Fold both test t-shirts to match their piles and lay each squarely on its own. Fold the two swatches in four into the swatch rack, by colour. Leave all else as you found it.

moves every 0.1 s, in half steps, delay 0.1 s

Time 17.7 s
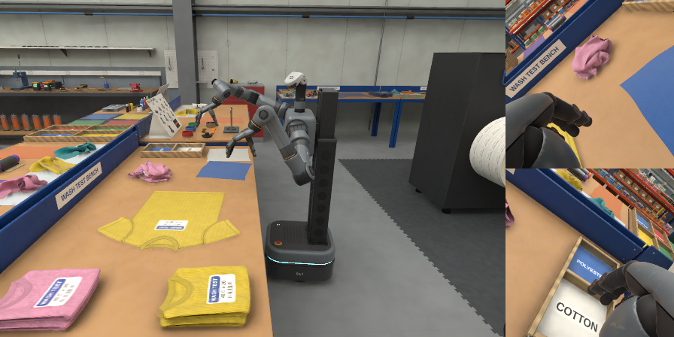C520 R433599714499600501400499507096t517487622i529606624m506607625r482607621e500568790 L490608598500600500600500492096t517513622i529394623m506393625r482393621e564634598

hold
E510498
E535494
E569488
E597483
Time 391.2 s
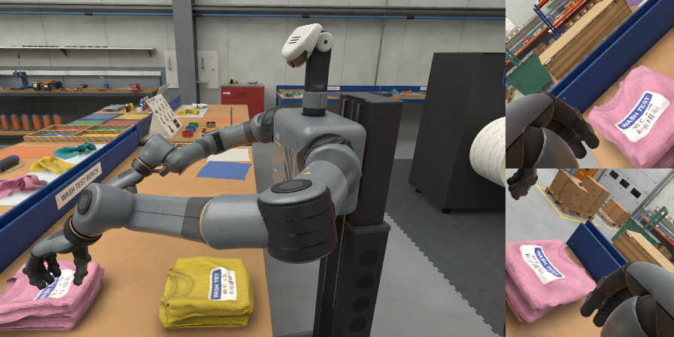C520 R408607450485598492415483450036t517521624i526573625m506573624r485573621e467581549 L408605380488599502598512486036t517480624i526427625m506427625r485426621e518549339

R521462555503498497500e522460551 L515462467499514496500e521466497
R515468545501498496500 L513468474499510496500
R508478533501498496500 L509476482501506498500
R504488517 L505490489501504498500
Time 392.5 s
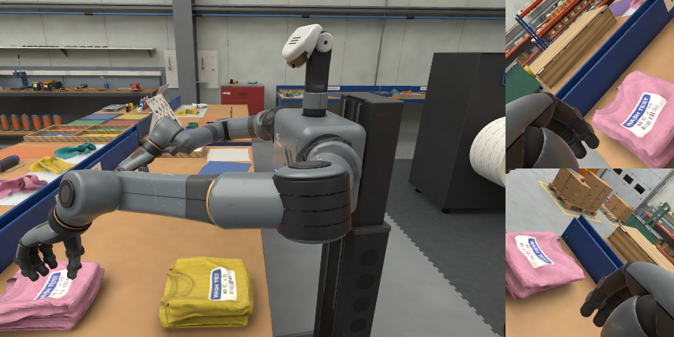C520 R412598465487599494415486450036t517521624i526573625m506573624r485573621e475572563 L410597376491600502596509474036t517480624i526427625m506427625r485426621e521541338

B498500466
B497500461
B497500456
R502500502 B497500451
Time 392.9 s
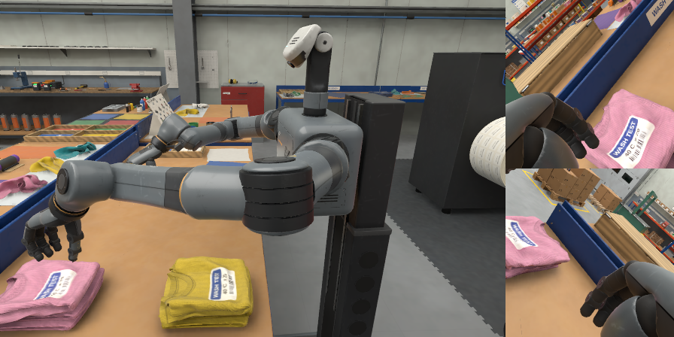C520 R414599480487599495410486458036t517521624i526573625m506573624r485573621e486572571 L403597391492600503593509465036t517480624i526427625m506427625r485426621e510541343

L500498502 B496500446
B496500441
B496500436
B495500432
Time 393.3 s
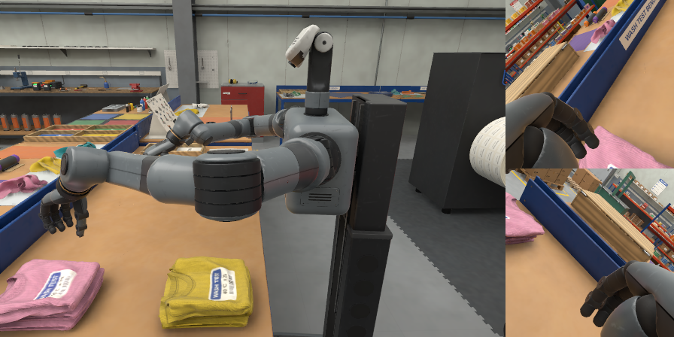C520 R420599503486599497405486473036t517521624i526573625m506573624r485573621e506572581 L395597417492600504586509450036t517480624i526427625m506427625r485426621e493541352

L500500502 B495500429
B495500425
B495500422
R502500501 B494500420
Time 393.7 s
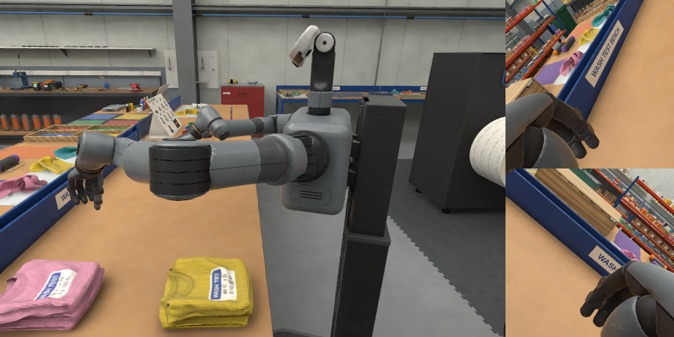C520 R433599531486599500401486494036t517521624i526573625m506573624r485573621e534572590 L390597452494600506574509433036t517480624i526427625m506427625r485426621e472541368

B494500418
L503498501 B494500416
B494501413
B494501412
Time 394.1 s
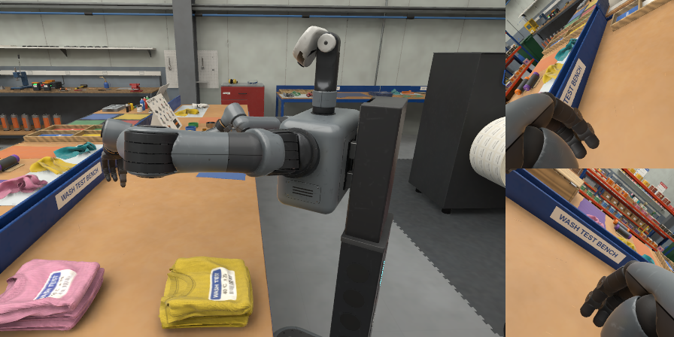C520 R456599559486599503403486518036t517521624i526573625m506573624r485573621e568572592 L395597493495600507556509417036t517480624i526427625m506427625r485426621e454541392

B494501412
B494501413
B494501414
B494501415
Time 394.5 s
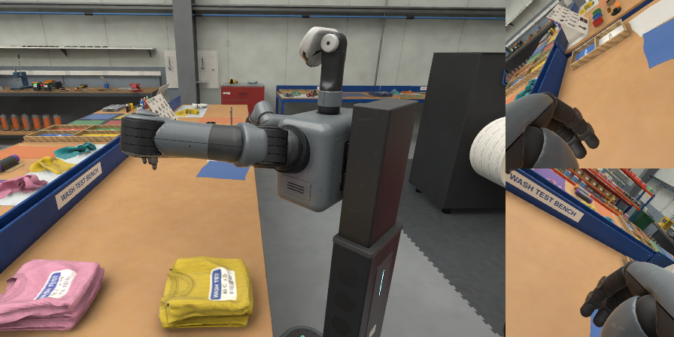C520 R487599583487599507411486543036t517521624i526573625m506573624r485573621e603572585 L411597535497600508532509406036t517480624i526427625m506427625r485426621e442542421

B495501416
B495501419
B495501421
B494501424
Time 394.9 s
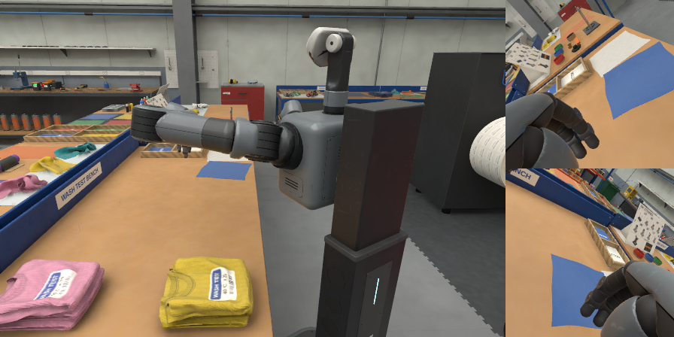C520 R521599597490599510424486563036t517521624i526573625m506573624r485573621e634572570 L436597569499600509508509401036t517480624i526427625m506427625r485426621e437541452

B495501427
B495501431
L498500499 B496501435
R497500501 B496501440
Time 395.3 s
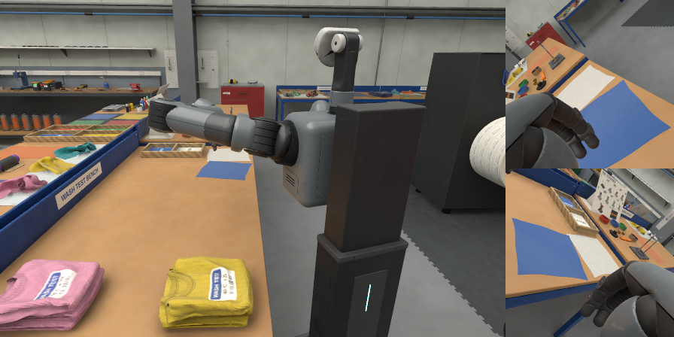C520 R554599601492599512440486579036t517521624i526573625m506573624r485573621e658572550 L464596593501600509485509401036t517480624i526427625m506427625r485426621e440541479

B496501444
L499500498 B497500449
R498498498 B497500453
B497500459
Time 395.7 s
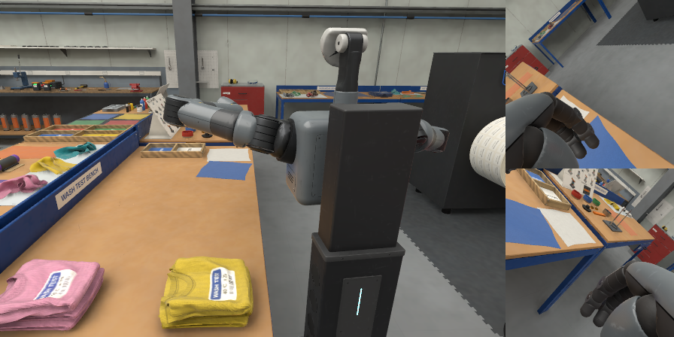C520 R579599600494599513455486588036t517521624i526573625m506573624r485573621e673572531 L490597608503600508469509405036t517480624i526427625m506427625r485426621e446542499

L498500500 B498500464
B498500470
L498500500 B498500476
R498500500 B499500483
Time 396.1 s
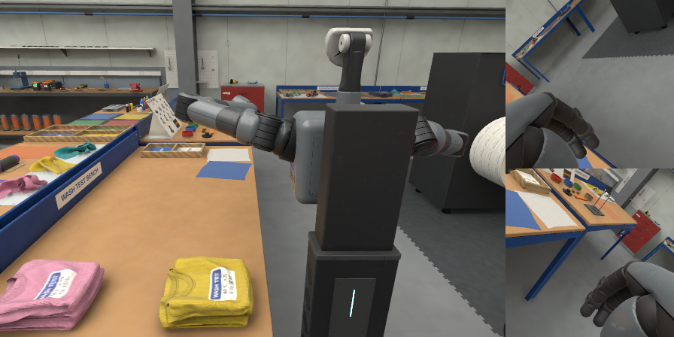C520 R596599597496599514466486593036t517521624i526573625m506573624r485573621e682572516 L508597615504600508457509410036t517480624i526427625m506427625r485426621e452541513

R496500500 L496500498 B500500489
B500500494
B502500498
R500498500 B505500500
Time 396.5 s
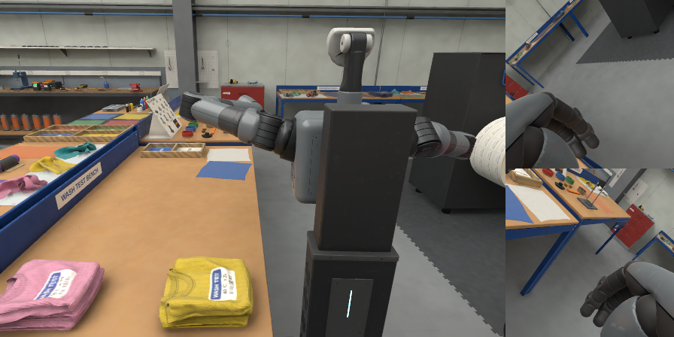C520 R600599596496599514468486594036t517521624i526573625m506573624r485573621e683573514 L513597616504600508455509411036t517480624i526427625m506427625r485426621e453541515

B510500501
B516500500
B521500500
B526500499
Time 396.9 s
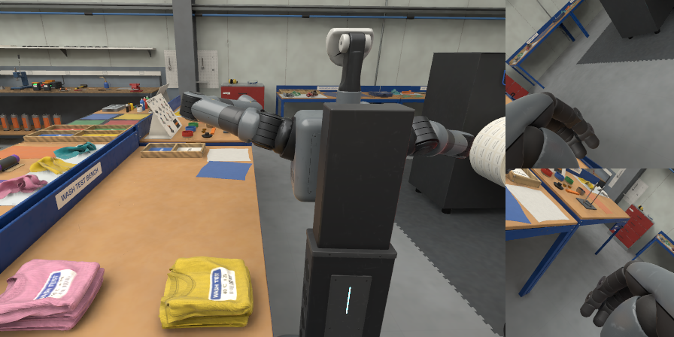C520 R600598600496599514468485594036t517521624i526573625m506573624r485573621e683573518 L512596620504600508455509411036t517480624i526427625m506427625r485426621e453541519

B531500499
B535500498
B540500499
B544500499
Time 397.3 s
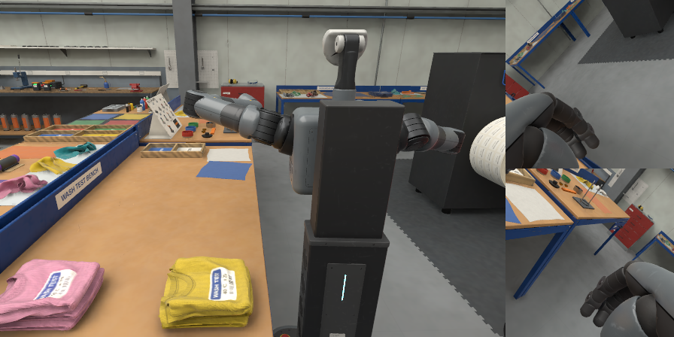C520 R600598613496599514468485594036t517521624i526573625m506573624r485573621e683573531 L512597633504600508455509411036t517480624i526427625m506427625r485426621e454541532

B548500499
B552500499
B556500500
B559500500
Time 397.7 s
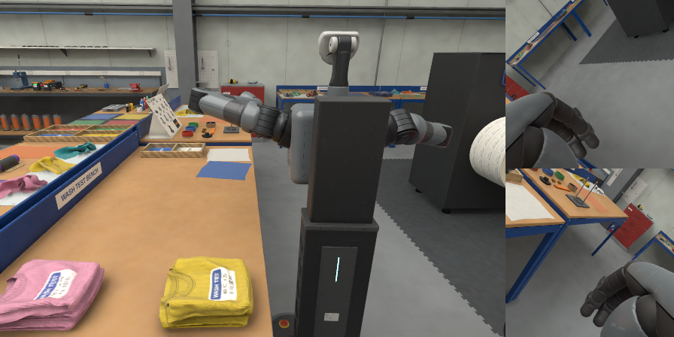C520 R601598633496599514468486594036t517521624i526573625m506573624r485573621e684573552 L513597654504600508455509411036t517480624i526427625m506427625r485426621e454541552

B562500500
B563500500
B566500500
B568500500
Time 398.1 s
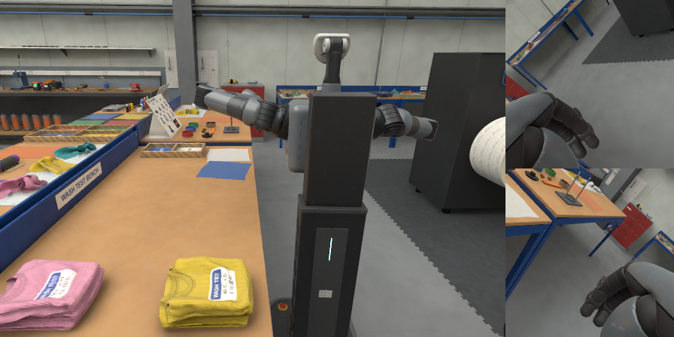C520 R601598660496599514468486594036t517521624i526573625m506573624r485573621e684573578 L514597680504600508455509411036t517480624i526427625m506427625r485426621e455541579

B570500500
B572500500
B572500500
B572500500
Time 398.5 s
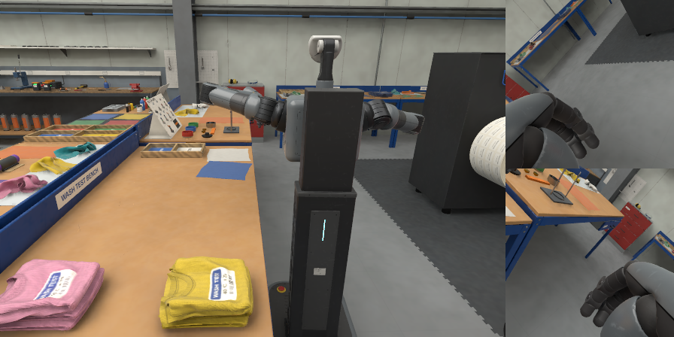C520 R602598691496599514468486594036t517521624i526573625m506573624r485573621e685572609 L515597711504600508455509411036t517480624i526427625m506427625r485426621e456541609

B573500500
B573500500
B572500500
B572500500
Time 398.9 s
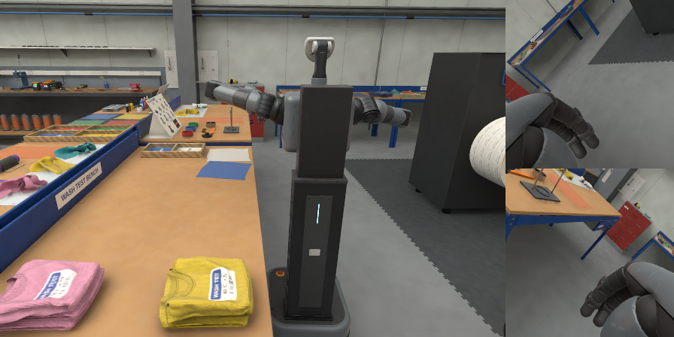C520 R603598722496599514468486594036t517521624i526573625m506573624r485573621e686573640 L516597742504600508455509411036t517480624i526427625m506427625r485426621e456541641

B570500500
B568500500
B567500500
B564500500
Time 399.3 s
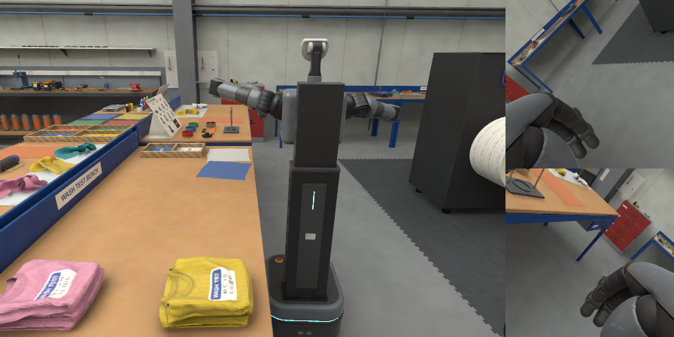C520 R604599753496599514468486594036t517521624i526573625m506573624r485573621e687573671 L516597773504600508455509411036t517480624i526427625m506427625r485426621e457541672

B561500500
B558500500
B555500500
B551500500
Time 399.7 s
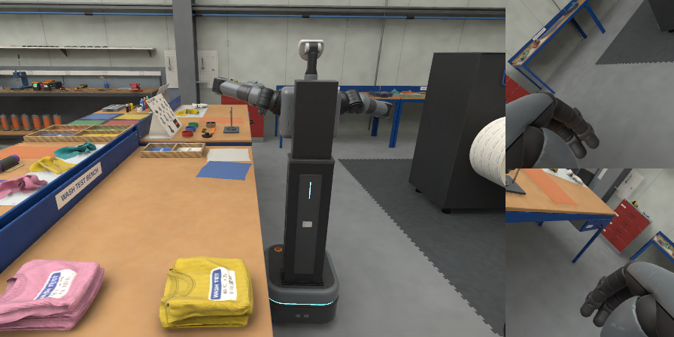C520 R604599780496599514468486594036t517521624i526573625m506573624r485573621e687573698 L517597801504600508455509411036t517480624i526427625m506427625r485426621e458541699

B548500500
B544500500
B540500500
B535500500
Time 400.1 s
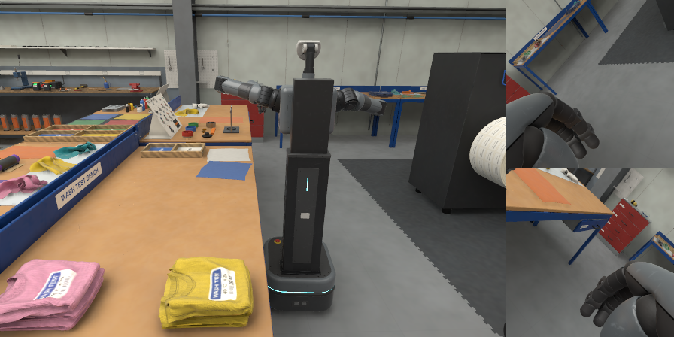C520 R605599801496599514468486594036t517521624i526573625m506573624r485573621e688572719 L517597822504600508455509411036t517480624i526427625m506427625r485426621e458541720

R500498496 B530500500
B526500500
B521500500
B516500500
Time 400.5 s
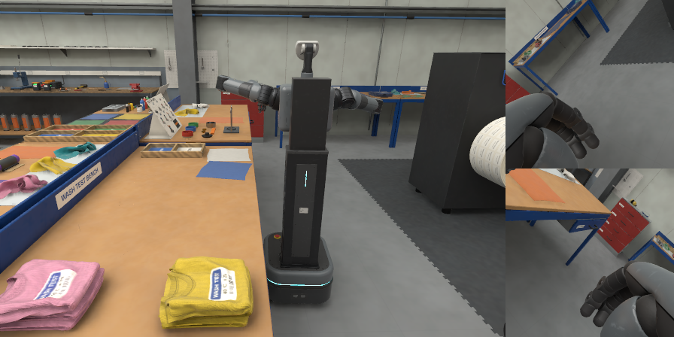C520 R605599815496599514468486594036t517521624i526573625m506573624r485573621e688573733 L518597835504600508455509411036t517480624i526427625m506427625r485426621e459541734

B511500500
B506500500
B501500501
B500500502
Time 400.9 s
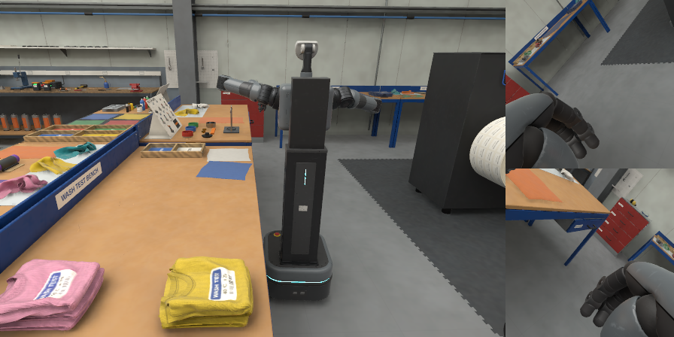C520 R606599820496599514468486594036t517521624i526573625m506573624r485573621e688573738 L518597841504600508455509411036t517480624i526427625m506427625r485426621e459541739

B500500504
B500500507
B500500509
L500500500 B501500510
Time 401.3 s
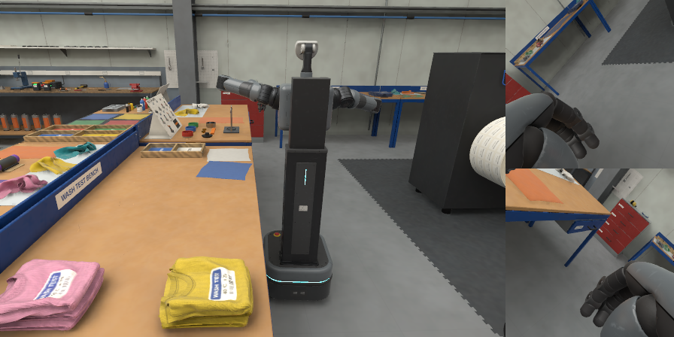C520 R605598820496599514468486594036t517521624i526573625m506573624r485573621e688573739 L517597840504600508455509411036t517480624i526427625m506427625r485426621e458541738

B501500511
B501500512
B502500513
B502500514
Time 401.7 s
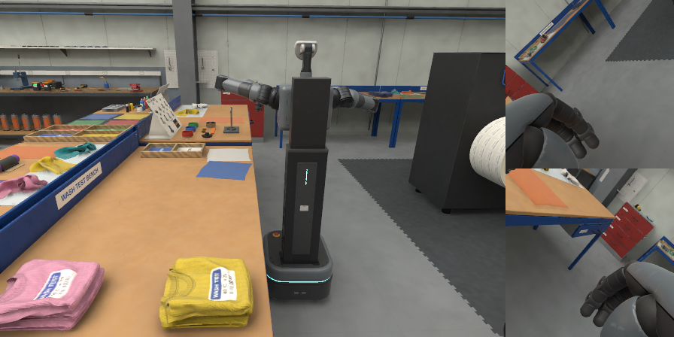C520 R600599821496599514465486592036t517521624i526573625m506573624r485573621e686573743 L512597838504600508458509409036t517480624i526427625m506427625r485426621e456541735

B502500515
B501500516
B501500517
B502500517
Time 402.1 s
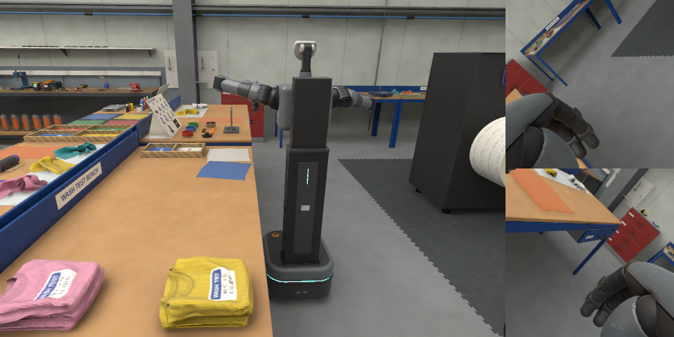C520 R593599823495599513460486591036t517521624i526573625m506573624r485573621e683573749 L505597836503600508462509408036t517480624i526427625m506427625r485426621e454541730

B502500517
B502500517
B502500518
B502500518
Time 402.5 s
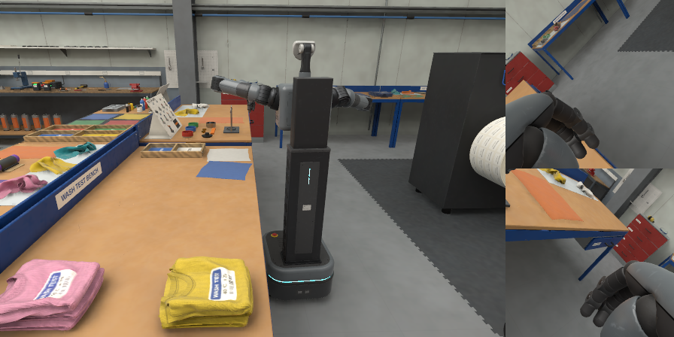C520 R585599825494599513455486588036t517521624i526573625m506573624r485573621e678573757 L495597833503600508468509406036t517480624i526427625m506427625r485426621e451541723

B502500517
B502500516
B501500515
B501500514
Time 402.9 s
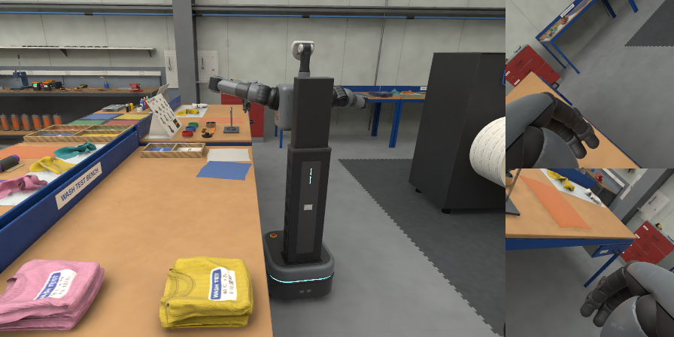C520 R578598826494599513451486586036t517521624i526573625m506573624r485573621e675573761 L488597830502600508472509404036t517480624i526427625m506427625r485426621e449541719

B501500513
B502500512
B501500511
B501500509
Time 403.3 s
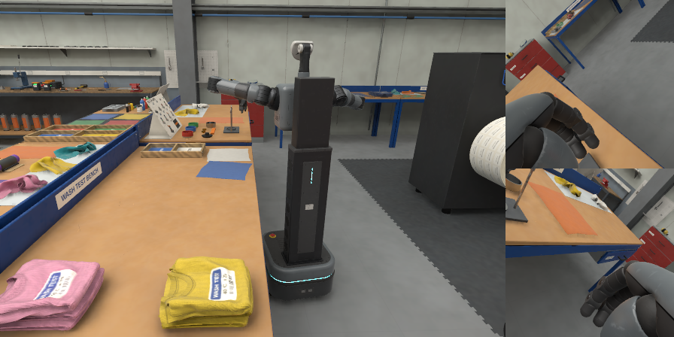C520 R572598827493599513448486584036t517521624i526573625m506573624r485573621e671573766 L482597827502600509476509403036t517480624i526427625m506427625r485426621e448541715

B501500507
B501500506
B500500504
hold
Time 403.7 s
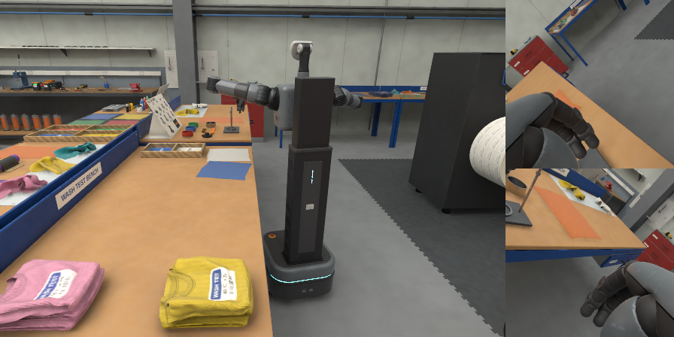C520 R568599827493599513446486583036t517521624i526573625m506573624r485573621e669573769 L479597825502600509479509403036t517480624i526427625m506427625r485426621e447541712

hold
B500500500
B500500501
B500500502
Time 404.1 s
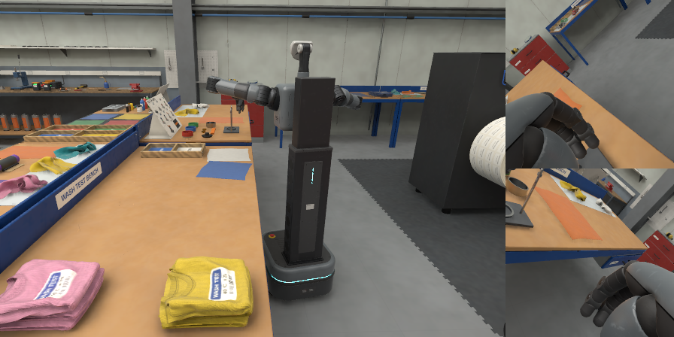C520 R568598827493599513445486583036t517521624i526573625m506573624r485573621e669573769 L478597824502600509479509403036t517480624i526427625m506427625r485426621e447541711

B501500503
B501500503
B500500504
B500500504
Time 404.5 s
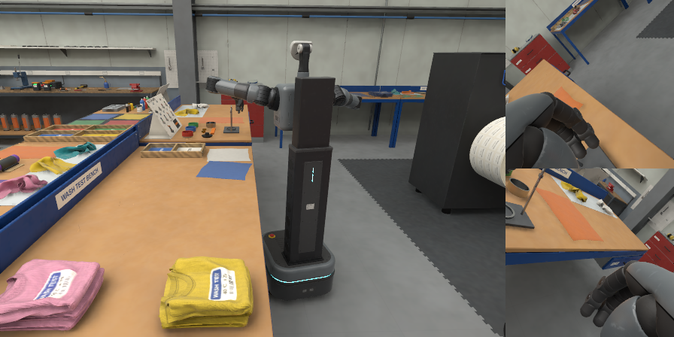C520 R567599827493599512445486582036t517521624i526573625m506573624r485573621e668573770 L477597824502600509480509403036t517480624i526427625m506427625r485426621e446541711

B501500505
B501500505
B500500506
B500500506
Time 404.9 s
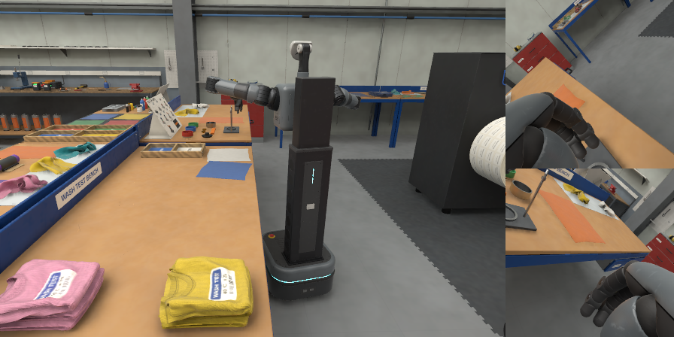C520 R565599827493599512444486581036t517521624i526573625m506573624r485573621e667573771 L475597823502600509481509402036t517480624i526427625m506427625r485426621e446541709

B501500507
B501500507
B501500507
B501500508
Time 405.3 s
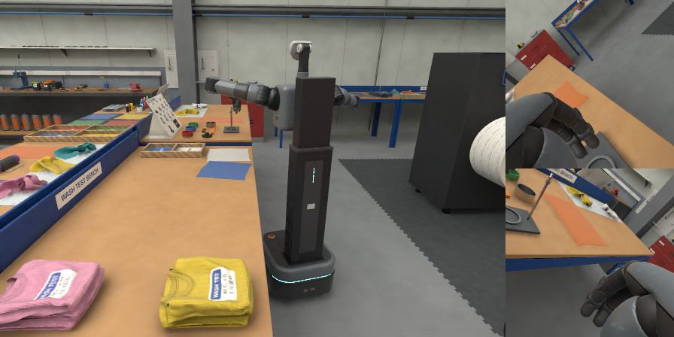C520 R562598827492599512442486580036t517521624i526573625m506573624r485573621e665573773 L472597821501600509483509402036t517480624i526427625m506427625r485426621e445541707

B501500508
B501500508
B501500508
B500500509
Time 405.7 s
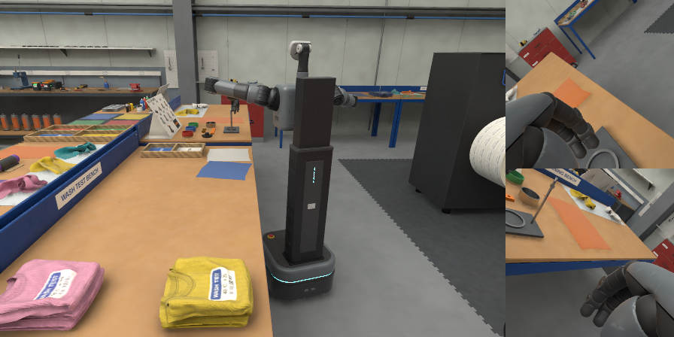C520 R559598827492599512440486579036t517521624i526573625m506573624r485573621e663573776 L470597819502600509485509402036t517480624i526427625m506427625r485424621e445541705

Lr500503499 B500500510
Lr500505499 B501500511
Lr501508499 B501500511
Lr501511498 B501500510
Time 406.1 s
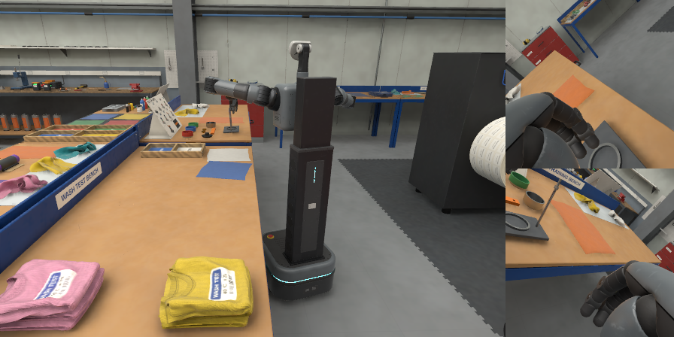C520 R555598827492599512438486577036t517521624i526573625m506573624r485573621e661572778 L467596817501600509487509401036t517480624i526427625m506427625r485421621e444541702

Lr501507499 B501500509
B501500508
B501500508
Lm500497500r500497501 B501500508
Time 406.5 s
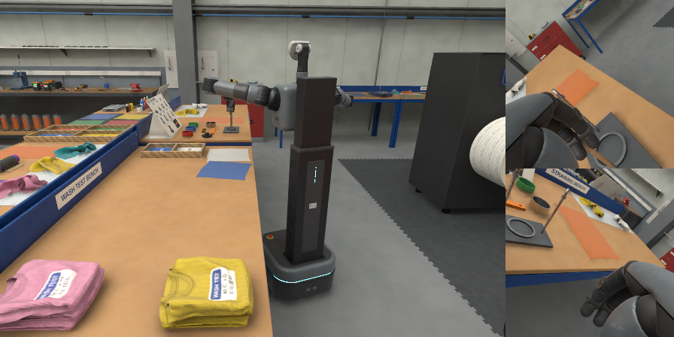C520 R550598827491599512436485575036t517521624i526573625m506573624r485573621e657573781 L461596813500600509490509401036t517480624i526427625m506428624r485431620e444541698

Lm500499500r500496501 B501500508
B501500507
Lr500498500 B501500507
B501500507
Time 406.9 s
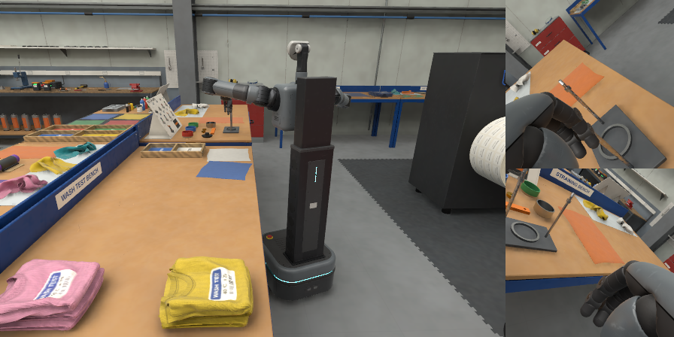C520 R546599827491599511434486574036t517521624i526573625m506573624r485573621e655573784 L458597811501600509493509401036t517480624i526427625m506427625r485428621e443541695

B501500508
B501500507
B500500507
B500500506
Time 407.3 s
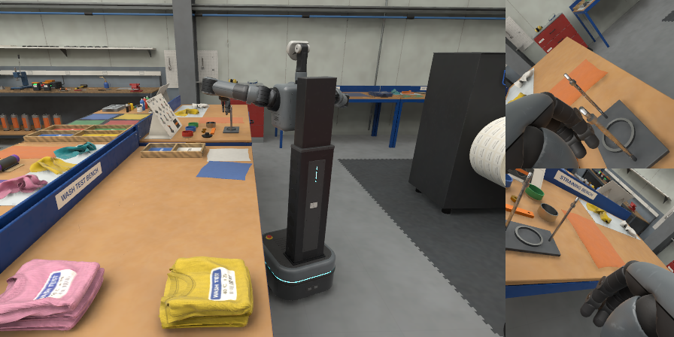C520 R543599827491599511432486572036t517521624i526573625m506573624r485573621e653573786 L455597809500600509495509400036t517480624i526427625m506427625r485427621e443541693

B501500506
B501500505
B500500505
B500500504
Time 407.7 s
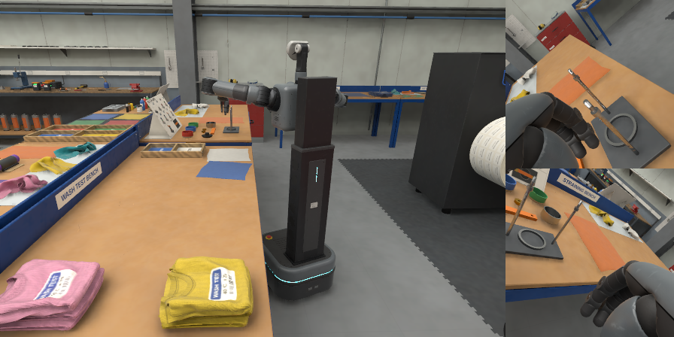C520 R541599826491599511431486571036t517521624i526573625m506573624r485573621e651572787 L453597807500600509497509400036t517480624i526427625m506427625r485427621e443541690

B501500504
B501500503
B500500503
hold
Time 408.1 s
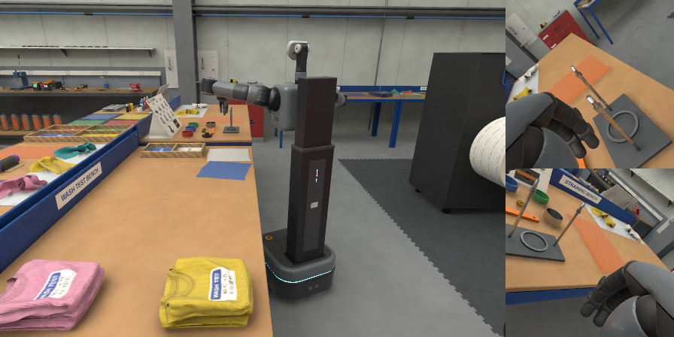C520 R539598826491599511430486570036t517521624i526573625m506573624r485573621e649573789 L451597806500600509498509400036t517480624i526427625m506427625r485427621e442541689

hold
B500500501
B500500502
B501500507
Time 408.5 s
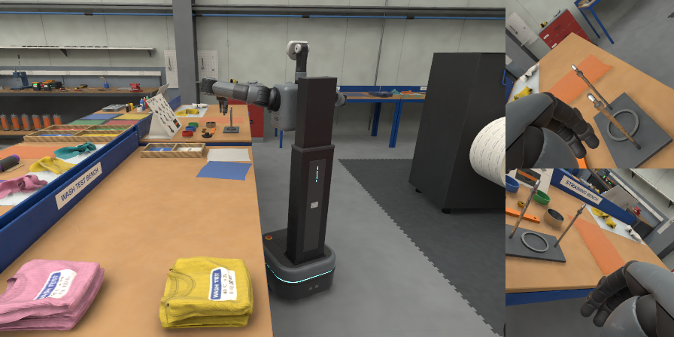C520 R538598826490599511430486570036t517521624i526573625m506573624r485573621e649573789 L451597805500600509499509400036t517480624i526427625m506427625r485427621e442541688

B502500515
B503500525
R496500498 L496500498 B503500534
B504500541
